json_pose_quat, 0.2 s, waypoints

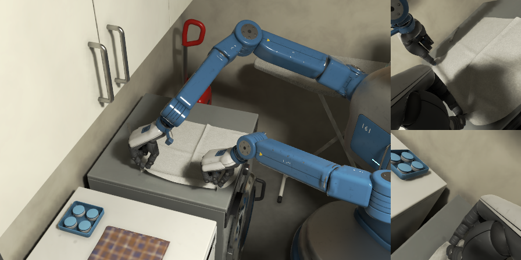R 939 -393 893, 1 3 -100, 84 -55 0, 0, tips 22 56 174, 24 75 176, 9 64 89, -14 61 80, -31 60 72. L 734 -179 898, 2 1 -100, -57 82 0, 0, tips 22 -55 176, 24 -75 177, 10 -64 89, -15 -61 80, -31 -59 72. Camera 1300 740 2044, -35 -68 -64, -89 46 0
{"right": {"position": [0.939, -0.393, 0.893], "rotation": [0.009, -0.880, -0.475, -0.012], "gripper": 0.000, "thumb": [0.022, 0.056, 0.174], "index": [0.024, 0.075, 0.176], "middle": [0.009, 0.064, 0.089], "ring": [-0.014, 0.061, 0.080], "little": [-0.031, 0.060, 0.072]}, "left": {"position": [0.734, -0.179, 0.898], "rotation": [0.010, -0.301, 0.954, 0.004], "gripper": 0.000, "thumb": [0.022, -0.055, 0.176], "index": [0.024, -0.075, 0.177], "middle": [0.010, -0.064, 0.089], "ring": [-0.015, -0.061, 0.080], "little": [-0.031, -0.059, 0.072]}}

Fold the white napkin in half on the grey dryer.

{"right": {"thumb": [0.024, 0.077, 0.166], "index": [0.027, 0.056, 0.168], "middle": [0.009, 0.064, 0.090], "ring": [-0.014, 0.060, 0.080], "little": [-0.031, 0.059, 0.073]}, "left": {"thumb": [0.024, -0.080, 0.166], "index": [0.027, -0.052, 0.167], "ring": [-0.015, -0.061, 0.079], "little": [-0.030, -0.059, 0.073]}}
